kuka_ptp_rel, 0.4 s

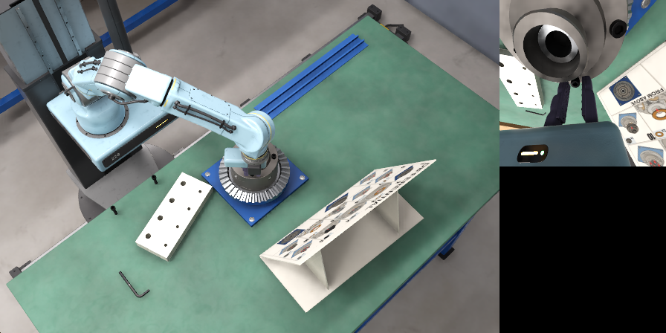R joints 4 40 35 83 -45 75 59, 607 167 137, 0 0 -100, 71 71 0, 20. Torso joints 489. Base. Camera 1176 -290 1453, -39 30 -87, 66 75 -4

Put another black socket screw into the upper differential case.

PTP_REL {A1 0.25, A2 -2.05, A3 0.17, A4 -1.35, A5 0.29, A6 3.64, A7 -3.02}
GRIP(23.1)
